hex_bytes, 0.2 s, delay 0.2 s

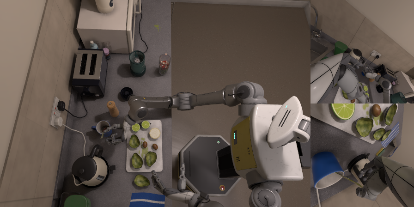R -215 1156 248, -97 18 -17, 24 54 -81, 30, tips 15 27 134, 26 73 136, 7 74 135, -11 44 71. L 87 918 58, -19 40 90, 93 -22 29, 104, tips 9 10 133, 25 -111 135, 6 -113 135, -11 -113 131. Camera 2219, 3 94 35, 100 -4 0

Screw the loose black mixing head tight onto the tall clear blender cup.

7F37FA7D1800800800B5F800800800800800800800800800800800800800800800800800800000800800800800800800800800800800800800
